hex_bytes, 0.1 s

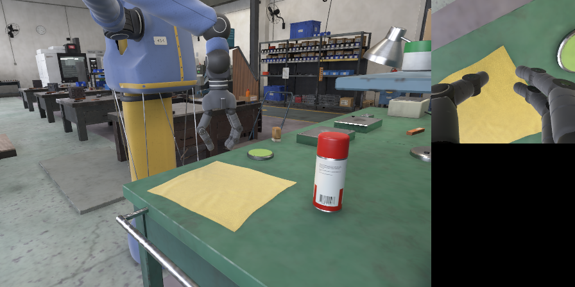R 10 244 854, 1 100 0, 97 -1 26, 42, tips 0 -35 177, 15 29 178, -15 29 178. Camera 1175, -1 28 96, 100 3 0

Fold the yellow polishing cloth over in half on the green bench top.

800800800800800800D428008A47DA8007997E68007997E6
